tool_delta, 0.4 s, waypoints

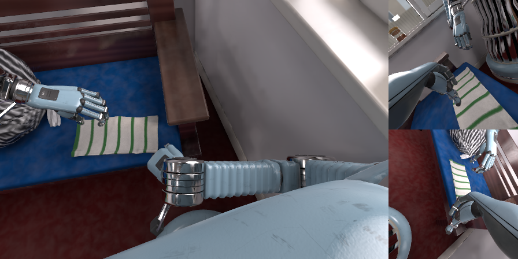R -59 553 119, 41 90 -18, -66 42 62, 37, tips 16 62 127, 25 116 128, 6 116 127, -11 117 122, -28 119 106. L -327 540 291, 0 100 0, -100 0 -5, 44, tips 16 -59 128, 25 -119 127, 6 -120 127, -11 -120 122, -28 -123 106. Head -19 64. Camera 1132, 0 90 44, 100 0 0

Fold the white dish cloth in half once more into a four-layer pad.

R500500500500500500501t500500500m500500500r500500500l499499501 L500457586499499499501t500500500i500500500m500499500r500500500l500500500
